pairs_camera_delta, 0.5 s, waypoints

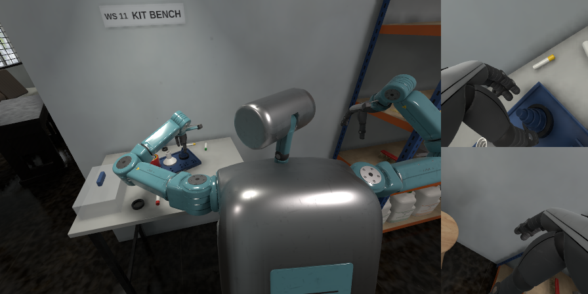R 543 -73 808, 4 84 53, -6 -53 85, 96, tips 15 -12 123, 21 106 124, 4 106 125. L -200 1 1033, 4 84 54, 48 45 -75, 62, tips 15 -8 124, 24 -85 126, 7 -85 125. Base. Camera 616, -4 -84 -53

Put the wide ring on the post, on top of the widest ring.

L: position x=-25 y=+1 z=-66 rotation rx=+0.1 ry=+8.0 rz=+5.1 grip=+1 thumb thumb_x=+0 thumb_y=+0 thumb_z=+0 index index_x=+0 index_y=+0 index_z=+0 middle middle_x=+0 middle_y=-1 middle_z=+0 | base forward=+0 left=+0 turn_left=+0.0
